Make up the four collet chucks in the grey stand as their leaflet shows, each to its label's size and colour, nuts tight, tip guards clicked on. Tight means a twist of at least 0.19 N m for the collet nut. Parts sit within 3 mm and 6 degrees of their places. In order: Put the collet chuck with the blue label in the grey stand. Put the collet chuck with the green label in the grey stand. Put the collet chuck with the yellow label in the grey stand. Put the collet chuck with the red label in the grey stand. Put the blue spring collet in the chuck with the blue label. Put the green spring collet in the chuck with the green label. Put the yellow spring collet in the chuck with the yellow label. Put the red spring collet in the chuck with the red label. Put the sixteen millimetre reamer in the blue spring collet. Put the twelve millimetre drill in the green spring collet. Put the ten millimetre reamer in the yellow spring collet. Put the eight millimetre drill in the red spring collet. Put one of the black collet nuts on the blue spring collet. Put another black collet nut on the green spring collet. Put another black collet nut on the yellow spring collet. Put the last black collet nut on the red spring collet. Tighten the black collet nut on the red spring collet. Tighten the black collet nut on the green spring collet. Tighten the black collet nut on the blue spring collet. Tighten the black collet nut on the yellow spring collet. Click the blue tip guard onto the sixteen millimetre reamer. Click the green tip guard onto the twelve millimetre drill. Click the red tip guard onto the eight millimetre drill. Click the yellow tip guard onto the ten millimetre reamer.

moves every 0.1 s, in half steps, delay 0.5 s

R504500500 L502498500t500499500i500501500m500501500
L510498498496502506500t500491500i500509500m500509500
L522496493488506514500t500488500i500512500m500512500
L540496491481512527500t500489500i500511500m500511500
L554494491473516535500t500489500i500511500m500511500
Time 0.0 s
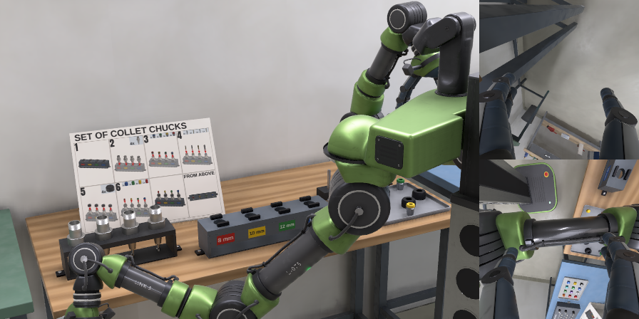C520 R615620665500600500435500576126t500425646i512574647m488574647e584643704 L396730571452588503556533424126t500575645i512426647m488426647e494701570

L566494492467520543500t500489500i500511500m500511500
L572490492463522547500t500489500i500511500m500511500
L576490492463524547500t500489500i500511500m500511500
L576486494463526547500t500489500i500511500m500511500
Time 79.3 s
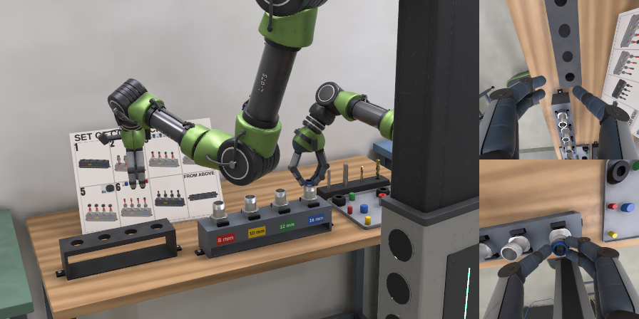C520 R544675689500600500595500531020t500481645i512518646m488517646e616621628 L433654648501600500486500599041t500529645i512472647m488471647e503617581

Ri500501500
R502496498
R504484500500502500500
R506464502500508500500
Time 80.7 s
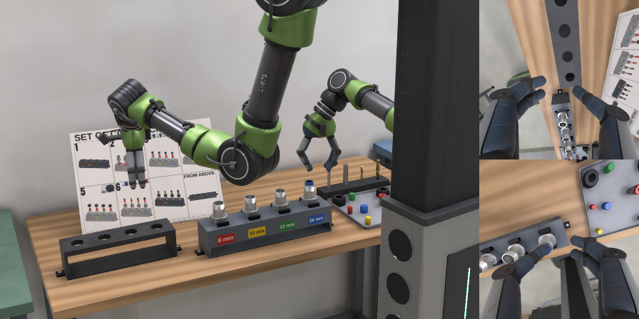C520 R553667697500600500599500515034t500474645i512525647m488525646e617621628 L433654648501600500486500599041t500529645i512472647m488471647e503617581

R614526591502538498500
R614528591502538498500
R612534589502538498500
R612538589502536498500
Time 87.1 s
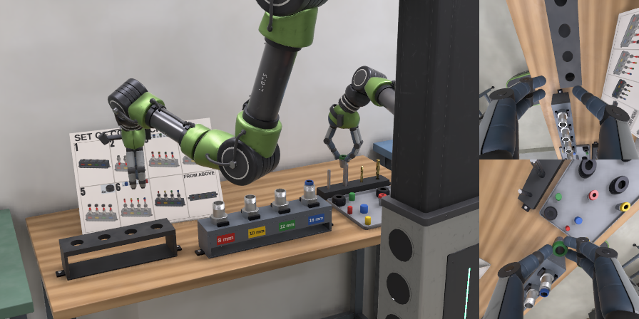C520 R569668716500600501592500460016t500482645i512515646m488516646e618621630 L433654648501600500486501599041t500529645i512472647m488471647e503617581

R384492413498482502500
R388502417500482502500
R396512423500482502500
R422526440500484500500
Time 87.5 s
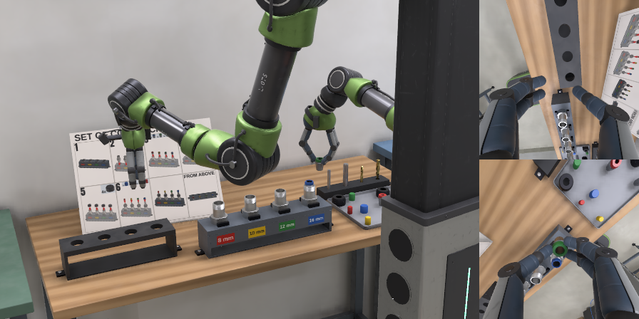C520 R550664702500600501594500467016t500482645i512515646m488516646e618621627 L433654648501600500486501599041t500529645i512472647m488471647e503617581

R451536459
R477530479498494502500
R492518490
R500506496500498502500
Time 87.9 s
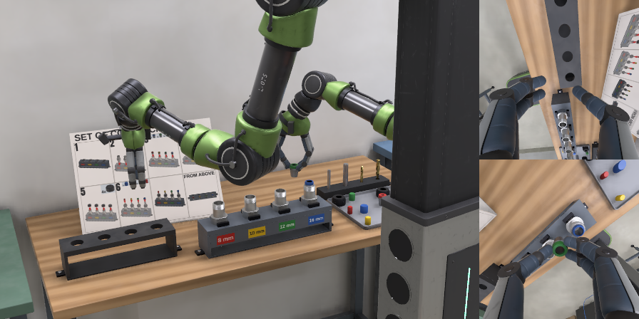C520 R531664688500600501597500477016t500482645i512515646m488516646e614621628 L433654648501600500486501599041t500529645i512472647m488471647e503617581

hold
hold
hold
R502498500
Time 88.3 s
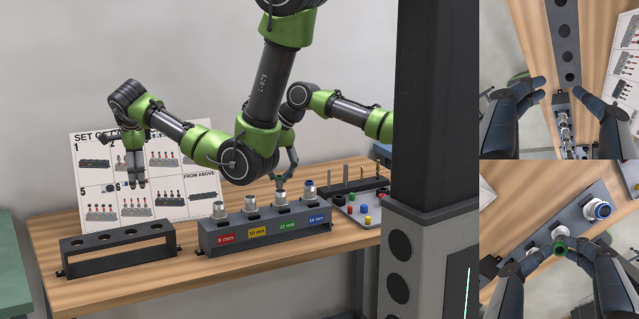C520 R523669681501600500598500482016t500482645i512515646m488516646e611621629 L433654648501600500486500599041t500529645i512472647m488471647e503617581

hold
R504498502
hold
hold
hold
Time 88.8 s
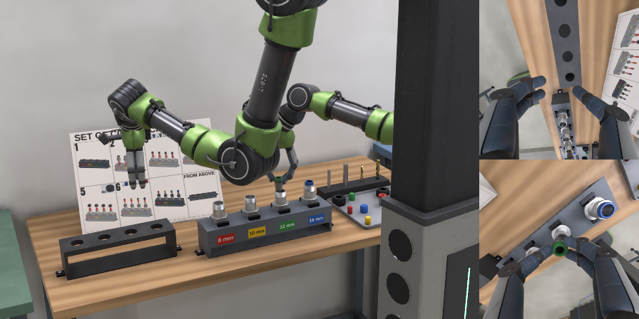C520 R523669681500600500599500483016t500482645i512515646m488516646e611621629 L433654648501600500486500599041t500529645i512472647m488471647e503617581

hold
R504500498
R506500494
R506504494
R506506494498500500500
R504510496
R504512498
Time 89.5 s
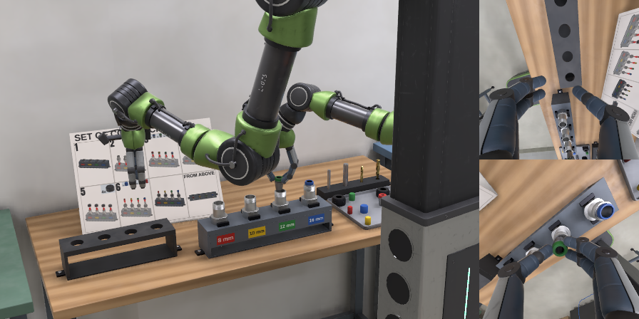C520 R523669682500600500599500483016t500482645i512515646m488516646e611621629 L433654648501600500486500599041t500529645i512472647m488471647e503617581

R502512500
R502512500
R502512500
R502512498
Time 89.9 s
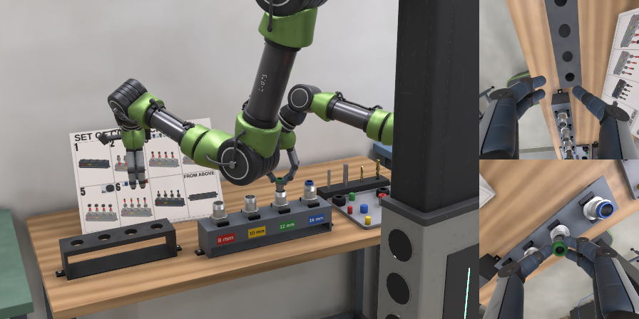C520 R523670681500600500599500483016t500482645i512515646m488516646e612621628 L433654648501600500486500599041t500529645i512472647m488471647e503617581

R502512498
R502512498
R502510498
hold
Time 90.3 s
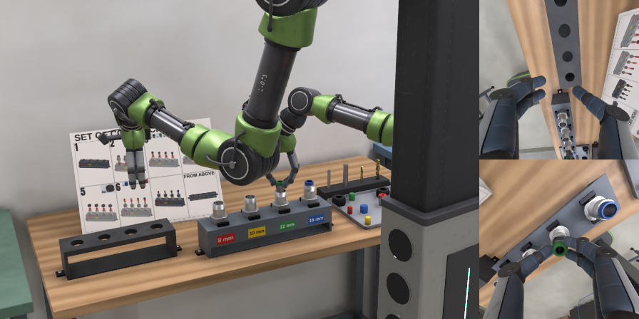C520 R523672681500600500599500483016t500482645i512515646m488516646e612621629 L433654648501600500486500599041t500529645i512472647m488471647e503617581

hold
hold
hold
Rt500502499i500498499m500497499
